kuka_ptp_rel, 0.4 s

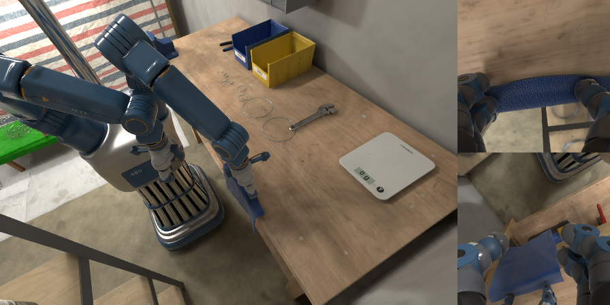R joints -32 44 13 99 -29 56 -85, 382 119 102, 0 0 -100, -84 54 0, 50, tips 0 -37 116, 15 36 117, -15 36 118. L joints -24 50 -53 95 17 44 146, 502 302 25, -1 11 -99, 99 -13 -3, 84, tips 0 54 116, 15 -53 117, -15 -52 118. Torso joints 161. Camera 825 170 642, -58 18 -80, 47 87 -14

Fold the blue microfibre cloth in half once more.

R: PTP_REL {A1 -0.03, A2 0.05, A3 0.00, A4 -0.06, A5 0.00, A6 0.03, A7 0.02}
R: GRIP(50.8)
L: PTP_REL {A1 0.55, A2 -0.06, A3 0.03, A4 -0.36, A5 -0.04, A6 0.16, A7 -0.39}
L: GRIP(81.4)
